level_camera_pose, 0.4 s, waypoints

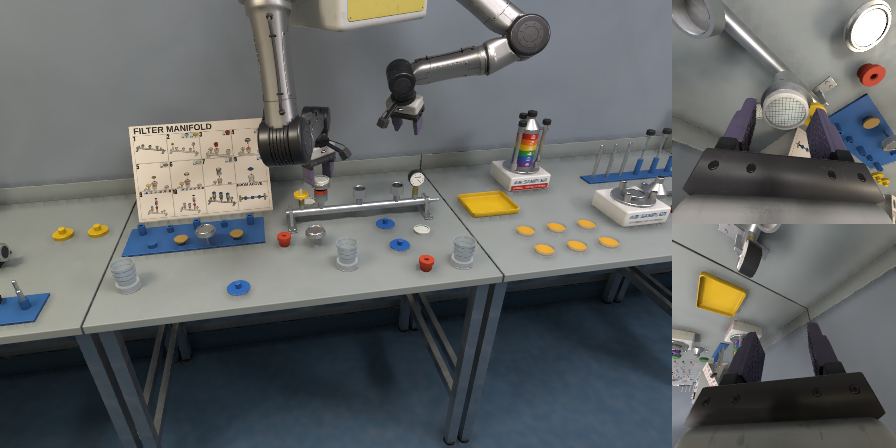R 209 453 1293, 23 91 35, -83 0 55, 53. L -59 578 1218, 0 100 0, -73 0 -68, 62. Base. Camera 732, -1 52 85, 100 1 0
R552613573523591535417500555053 L485644555500600500427500432062 B500500500

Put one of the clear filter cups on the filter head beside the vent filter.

L485640554
